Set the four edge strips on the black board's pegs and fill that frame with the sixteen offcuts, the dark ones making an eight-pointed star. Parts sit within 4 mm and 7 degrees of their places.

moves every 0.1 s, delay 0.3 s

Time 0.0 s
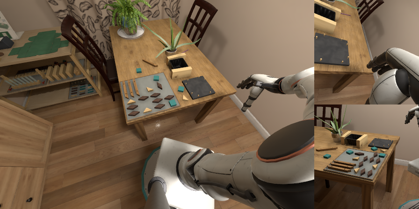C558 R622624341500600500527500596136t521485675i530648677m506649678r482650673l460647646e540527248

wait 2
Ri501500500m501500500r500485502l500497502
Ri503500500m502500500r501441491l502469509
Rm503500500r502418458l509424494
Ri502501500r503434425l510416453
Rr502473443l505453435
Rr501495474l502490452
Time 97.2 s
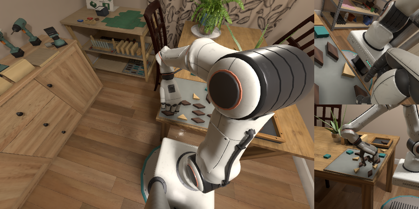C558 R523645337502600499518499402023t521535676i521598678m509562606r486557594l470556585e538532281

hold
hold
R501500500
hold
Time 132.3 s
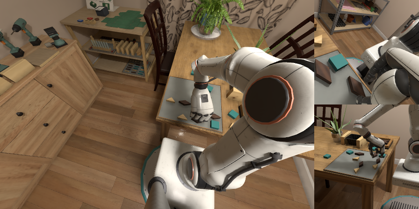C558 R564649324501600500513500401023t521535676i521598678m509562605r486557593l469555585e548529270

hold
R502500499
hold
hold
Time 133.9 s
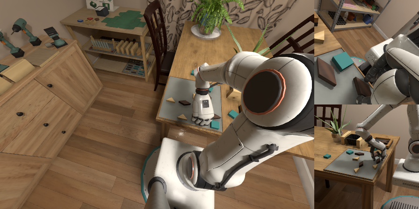C558 R567658321500600500512500401023t521535676i521598678m509562605r486557593l469555585e549529273

Rt500504501i500494500
hold
Rt500505500i500493500
Rt500506500i500493500
Rt500502499i500498499
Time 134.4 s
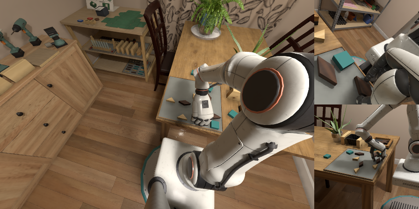C558 R567658321500600500512500401023t521536676i521598678m509562605r486557593l469555585e549529274

Rt500507498i501492498m500500499r500501499l501500499
Rt501514496i502486496m500500495r500500496l501501496
Rt502520494i503481494r500500496
R500497499m500500495r500500496l501501496
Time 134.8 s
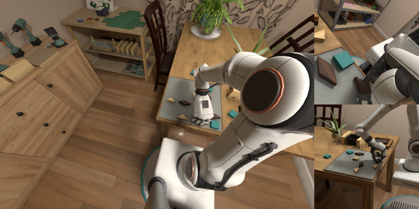C558 R567658321500600500512500401016t521540677i521591679m509562605r486557593l469555585e549529274

R500491499i503481494m500500496r500500496l501501496
R500482499t501519495m500500496r500501496
R501474499m500500496r500501496l500501497
R500477499m500500496r500501496l500501497
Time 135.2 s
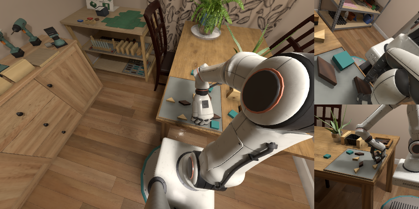C558 R567658321500600500512500401014t522541676i522590678m509562600r486557589l470556580e549529273

R500489500m500500496r499501496l500501497
Rm500500496l500501497
Rm500501496r499502498
hold
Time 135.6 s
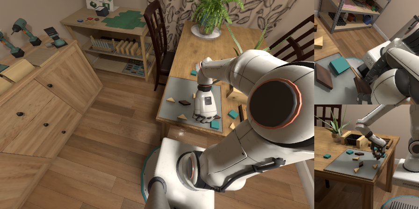C558 R567649321500600500512500401014t521541676i522590678m509563595r486558584l470558576e548528267

R505496498
R514491498500502500500t502520495r500502499l500501499
R526490497500503500500
R538493496500504500500
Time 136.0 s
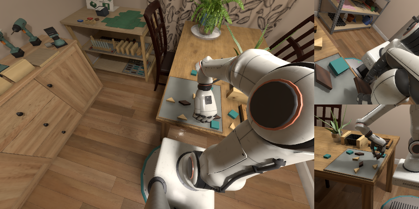C558 R567648321500600500512500401014t521541676i522590678m510564590r486559580l469559573e548528267

R547496495500505500500
R551499495500506499500
R551500495499505499500
R552500496499505499500
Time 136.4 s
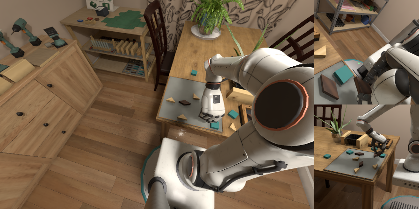C558 R575645320499600500509500400014t521541676i522590678m510564589r486561580l469560572e549528266

R551501497500505498500
R552501496500505498500
R551501495500505498500
R552502495500505498500
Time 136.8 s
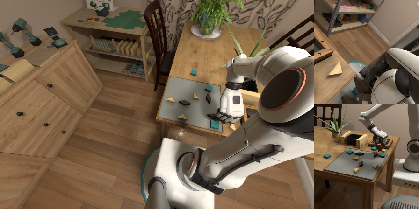C558 R599645318498600500500500400014t521541676i522590678m510564589r486561580l469560572e555529271

R551502496500505498500
R551500495500505498500
R550499495500505499500
R552499494500505498500
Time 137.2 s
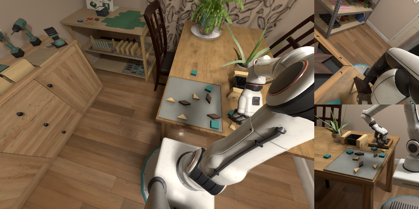C558 R622645316498600500492500400014t521541676i522590678m510564589r486561580l469560572e565532277

R552500495500505498500
R550499495500505498500
R550500496500505498500
R549501496501505498500
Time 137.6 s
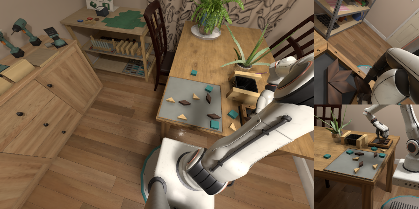C558 R641645314498600500485500401014t521541676i522590678m510564589r486561580l469560572e577538283

R541504496501504498500
R527508497500503498500
R514508499
hold
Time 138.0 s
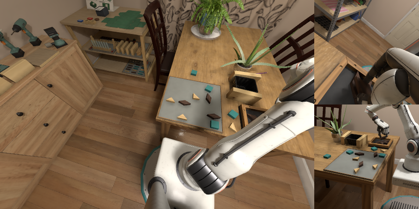C558 R666646312499600500476500403014t521541676i522590678m510564589r486561580l469560572e592548287

hold
hold
hold
hold
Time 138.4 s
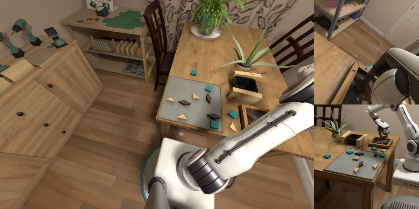C558 R674649311500600500473499404014t521541676i522590678m510564589r486561580l469560572e597553289

R498498500
hold
hold
hold
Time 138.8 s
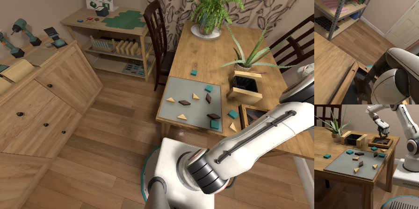C558 R674648311501600500473500404014t521541676i522590678m510564589r486561580l469560572e597553288

R499503500500500501500
R499507501500500502500
R499509501
R498509500
R498508498
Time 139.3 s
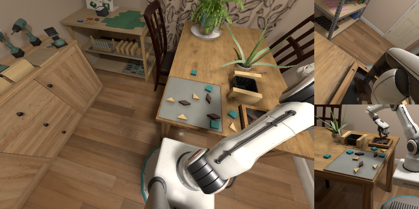C558 R674649312500600500473500404014t521541676i522590678m510564589r486561580l469560572e597553289

R498508497
R498506496
R498504495
R498501496
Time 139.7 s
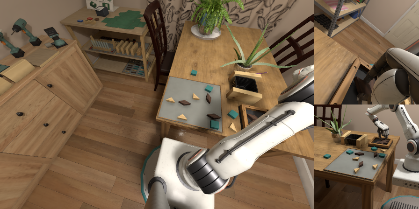C558 R673653312499600500473499404014t521541676i522590678m510564589r486561580l469560572e598554290

R499500498t502515497i502486496
R499499499t501505499i501495499
Rt500499500i500501500
Ri500501500
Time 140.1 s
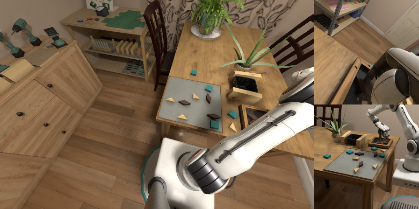C558 R673656310499600500473499404014t521541676i522590678m510564589r486561580l469560572e598554289

Rt500499500i500501500
Rt500498500i500502500
Rt500496500i500505500m500499502r500499502l500499502
Rm500500503r500500505l500500504
Rt500499500m500498510r500499506l501498505
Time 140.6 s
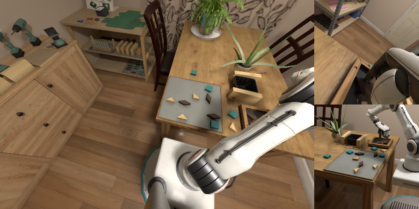C558 R673656310499600500473499404018t522539677i522592678m510564589r486561580l469560572e598554289

Rm499498511r500495506l502497508
Rm499498506r500496506l501497506
Rm500500503r500499507l500500502
Rm500500503l500500502
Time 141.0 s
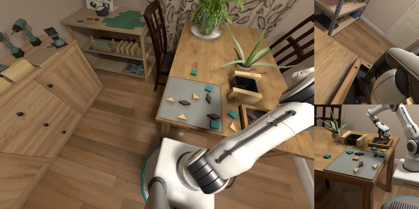C558 R673656310499600500473499404022t521536677i522597678m510561597r486560585l469558577e598554289

hold
Rm500501503
R499497499l501499502
R499487499m500501502
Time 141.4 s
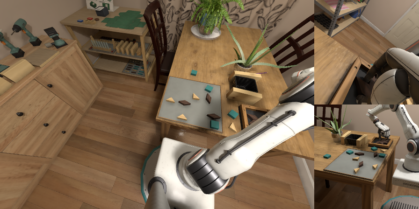C558 R673656310499600500473499404022t521536677i522598679m509560603r486557593l469556583e598554289

R496477500
R482474504500497500500
R465478509500495500500t500499500
R453486511500493499500
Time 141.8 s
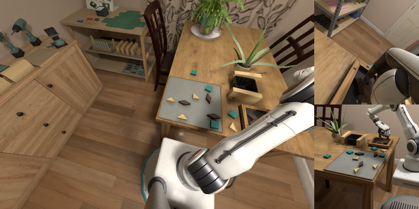C558 R673652310499600500473499404022t521536677i522598679m509561605r486557594l470555585e598553289

R447494512500493500500
R445500512500493500500
R447501513500493501500
R446500513499493501500
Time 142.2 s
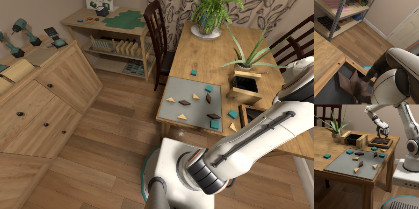C558 R657645314500600500482500402023t521535677i522598679m509561605r486557594l470555585e587544286

R446499513499493501500
R448499512500494501500
R449499513500494502500
R449498514500493502500
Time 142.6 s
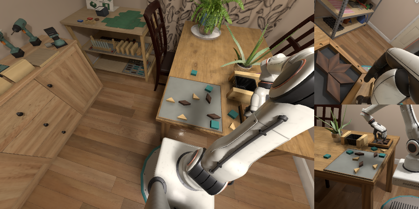C558 R637645319501600500491500400023t521535677i522598679m509561605r486557594l470555585e573537283

R447498514500493502500
R447500513500493501500
R452502512500494501500
R463506509501495502500
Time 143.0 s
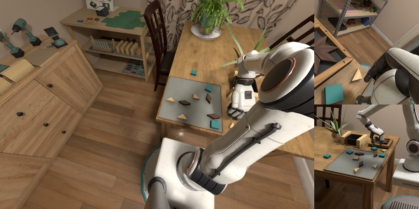C558 R615645325501600500501500400023t521535677i522598679m509562605r486557594l470555585e562533280

R474509506501497502500
R487507503500498502500
hold
hold
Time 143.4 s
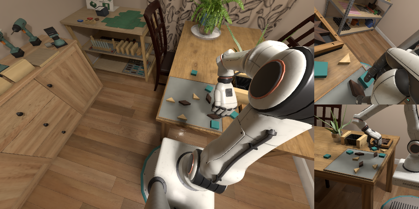C558 R593646331501600500512500401023t521535677i522598679m509562605r486557594l470555585e555531278

hold
R500499500
hold
hold
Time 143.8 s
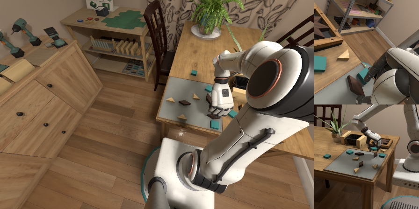C558 R591648331500600500513500401023t521535677i522598679m509562605r486557594l470555585e555531279

R501500499
hold
hold
hold
R504503496
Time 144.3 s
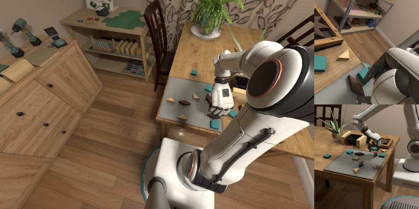C558 R591648331500600500513500401023t521535677i522598679m509562605r486557594l470555585e555531279

R508507493
R509510492
R507511493
R503512496
R501512498
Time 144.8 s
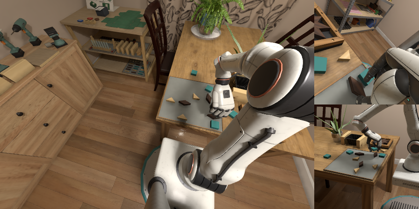C558 R592649330499600500513500401023t521535677i522598679m509562605r486557594l470555585e555531279

R500510499
R500508500
R499505501
R500503502
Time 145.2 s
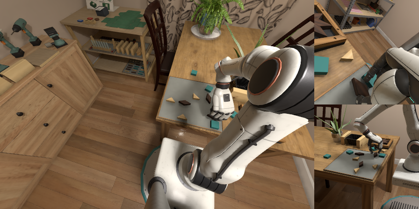C558 R595655328499600500513500401023t521535677i522598679m509562605r486557594l470555585e556532281

R500503502
R500503501
hold
R500500500
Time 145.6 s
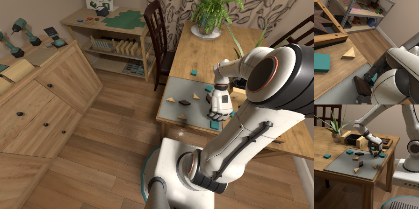C558 R595658329500600500513500401023t521535677i522597678m509562605r486557594l470555585e557533283

Rt500504500i499496500
Rt500506500i499494500
Rt500506500i500493500
Rt500505500i501492500
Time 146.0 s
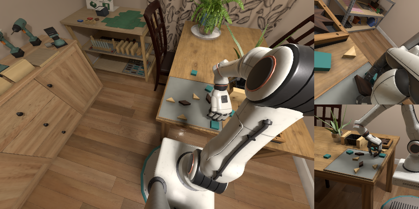C558 R595659329500600500513500401023t521535677i522597679m509562605r486557594l470555585e557533284

Rt500501499i500496499
Rt500508498i501490497m500500498r500500498l500501498
Rt501515496i502485495m500499495r500500496l501500496
Rt502521494i503482494r500500496l501501496
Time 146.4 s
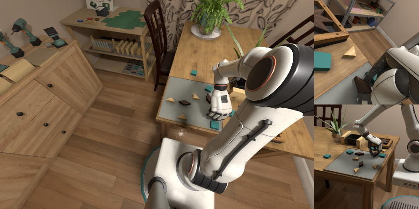C558 R595659329500600500513500401015t521540677i522592679m509562605r486557594l470555585e557533284

R500498499m500500495r500500496l501501496
R500493500i503482495m500500495r500500496l501501496
R500486500m500500496r500501496
R501478499m500500496r500501496l500501497
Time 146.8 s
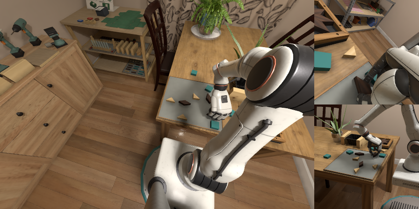C558 R595659329500600500513500401013t521541677i522590678m509561601r486557590l470556581e557533284

R501474498i503480494m500500496r500501496l500501497
R501482498500501499500t502518495m500500496r499501496l500501497
Rm500501496r499501497l500501497
hold
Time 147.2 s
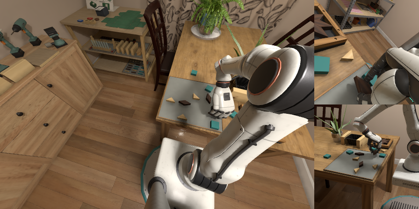C558 R595651329500600500513500401013t522542676i522591678m510561595r486558584l470558576e556532281

Rm500502498r500502498l500501499
hold
hold
R500500499
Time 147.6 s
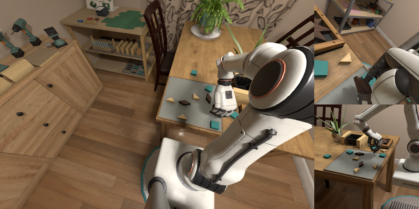C558 R595649329500600500512500401013t522542676i522590678m510562590r486559581l469559573e555531278

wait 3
R510494498500498500500
R522489497500496500500
R536490496500495501500
R547495494500494500500
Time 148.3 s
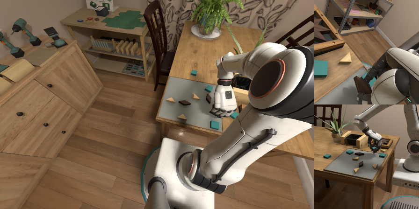C558 R595649329500600500512500401014t522542676i522590678m510564590r486560580l469559572e555531278

R552498493500493500500
R553499494500492499500
R554499493500492499500
R555500493500492499500
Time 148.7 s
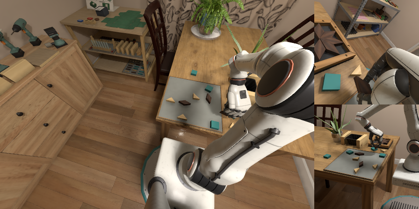C558 R612645327499600500521500402014t522542676i522590678m510564590r486560580l469559572e558531278

R555500494500493498500
R557500494500493498500
R556499494500492498500
R555499494500492498500
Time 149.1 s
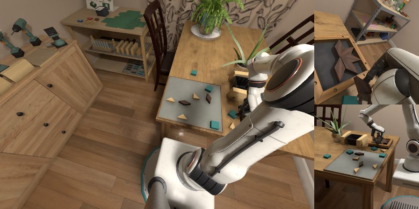C558 R636645324498600500532500405014t522542676i522590678m510564590r486560580l469559572e566533280

R553500495500493498500
R550503495500493498500
R538507496500494498500
R522509498500496498500
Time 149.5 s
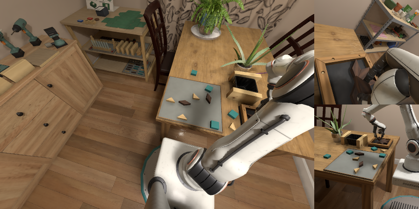C558 R657645322498600499541500409014t522542676i522590678m510564590r486560580l469559572e575537283

R511506500
hold
hold
hold
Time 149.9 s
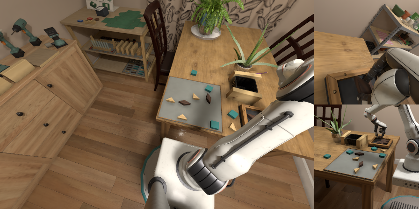C558 R674649320498600498549499413014t522542676i522590678m510564590r486560580l469559572e583542285

hold
hold
R498499500
hold
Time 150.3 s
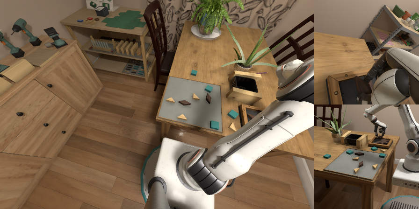C558 R675649320500600499549499413014t522542676i522590678m510564590r486560580l469559572e583542286

Rt503518495m500500499r499501499
hold
hold
R498502500499500499500
R497505500498500499500
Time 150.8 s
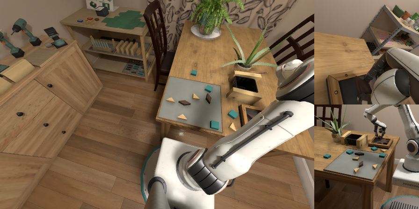C558 R675649321500600499549499413014t522542676i522590678m510564589r486560580l469559572e583542286

R497508500
R498509500
R499509499
R500508497
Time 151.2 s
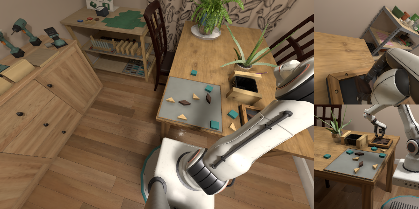C558 R674650321500600497549497413014t523542676i522590678m510564589r485561579l469560572e583543286

R501505496
R501503495
R501501496
R500501497t501514497i501485496
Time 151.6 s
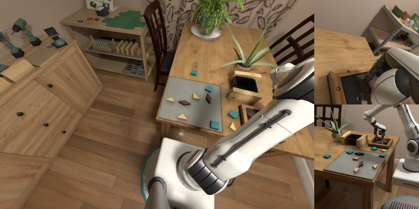C558 R674654321500600497549497413014t523542676i522590678m510564589r485561579l469560572e584544287

Rt500505499i500495499
Rt500499500i500501500
Rt500499500
Rt500498500i500502500
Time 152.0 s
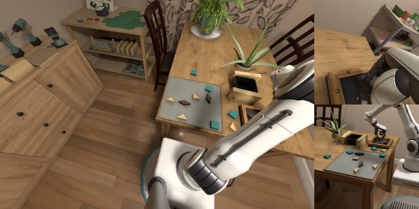C558 R675655319500600497549497413014t523542676i522590678m510564589r485561579l469560572e585544287

Rt500498500i500502500
Rt500496500i500504500
Rt500498500
hold
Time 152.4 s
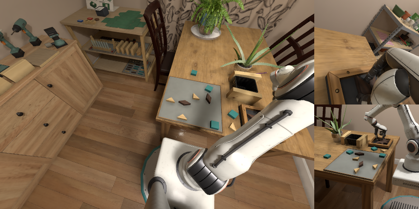C558 R674656319500600497549497413018t522539677i522593679m510564589r485561579l469560572e585544287

hold
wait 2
R499487499
R496476500
R482473505501502500500t500501500m500500501r500500501l500500501
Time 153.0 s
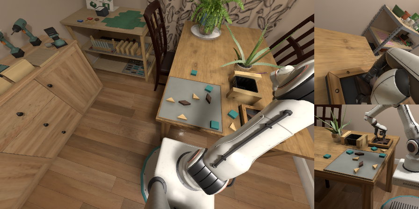C558 R674656319500600497549497413022t522536677i522596679m510564589r485561579l469560572e585544287

R465479510501503500500t500499500i500502500m500499508r500499502l500500504
R453487513500504500500t499499500m499497510r500497509l501497507
R448494514500505500500i500501499m499498510r500498506l501498504
R448498514501505501500m499500507l501498506
